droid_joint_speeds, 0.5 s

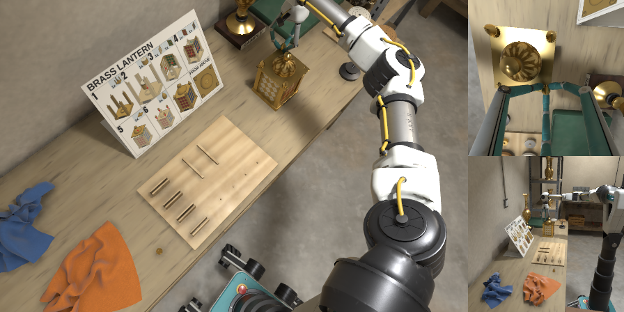R joints 55 69 -51 60 77 -89 20, 491 -732 942, 0 1 -100, 84 -55 0, 13, tips 0 -12 199, 11 6 199, -12 8 199. Torso joints 442. Base. Camera 231 21 1808, 16 -34 -93, -80 -60 9

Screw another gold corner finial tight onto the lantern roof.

[-0.06, -0.04, 0.15, -0.03, -0.08, -0.05, 2.12, 1.00, 0.000, 0.000, 0.000, 0.000, 0.000, 0.000, 0.000, 0.000, 0.000, 0.000, 0.000, 0.000, 0.000]
